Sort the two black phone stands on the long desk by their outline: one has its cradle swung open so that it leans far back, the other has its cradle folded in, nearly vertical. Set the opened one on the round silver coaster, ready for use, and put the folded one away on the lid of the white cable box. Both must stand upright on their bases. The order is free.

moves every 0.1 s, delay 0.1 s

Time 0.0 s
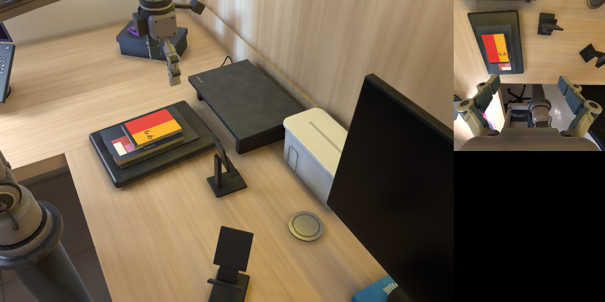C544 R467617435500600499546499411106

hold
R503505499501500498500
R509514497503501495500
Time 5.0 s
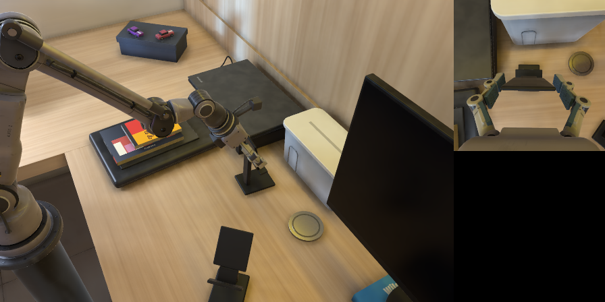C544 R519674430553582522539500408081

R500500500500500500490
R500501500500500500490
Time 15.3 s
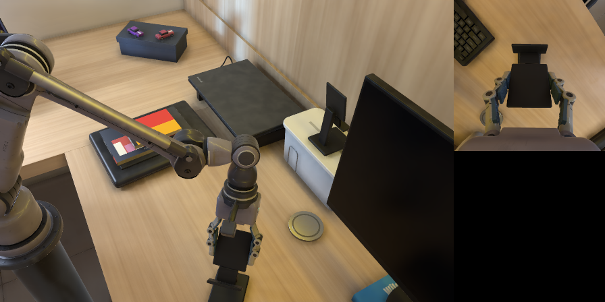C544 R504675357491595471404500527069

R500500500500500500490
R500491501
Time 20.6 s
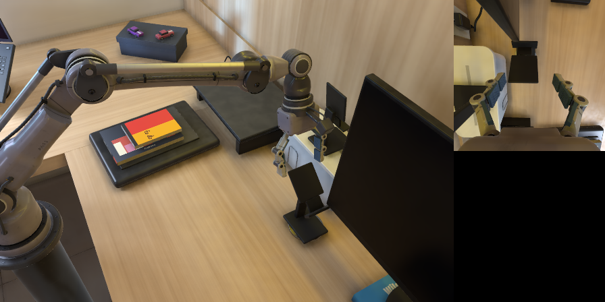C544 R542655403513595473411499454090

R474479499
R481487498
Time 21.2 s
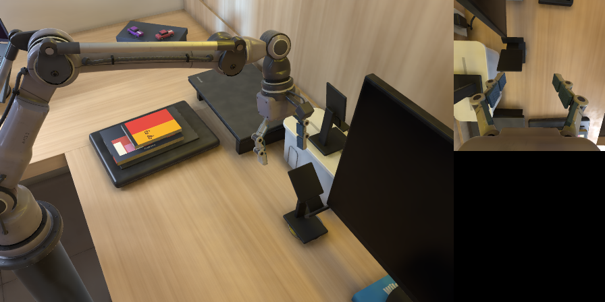C544 R532647402514595473411499454090

hold
hold
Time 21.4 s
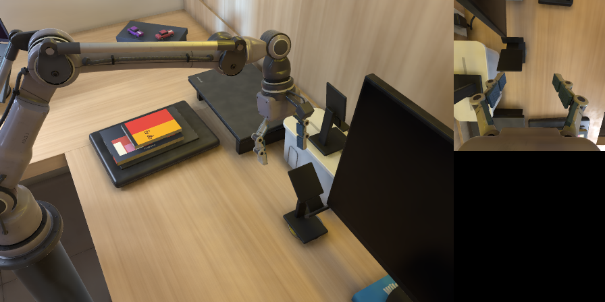C544 R532647402513595473411499454090

hold
hold
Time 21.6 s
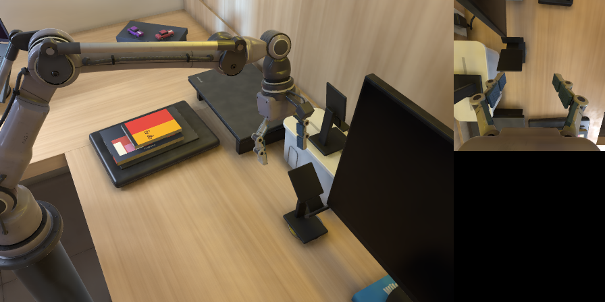C544 R532647402513595473411499454090

hold
hold
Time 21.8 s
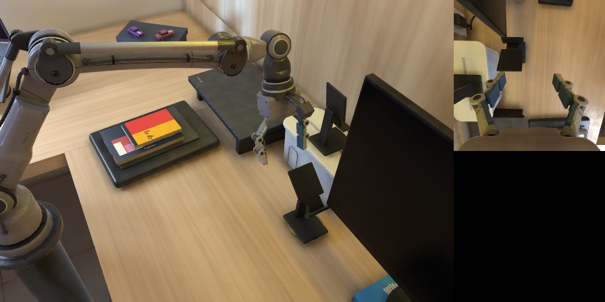C544 R532647402513595473411499454090

done
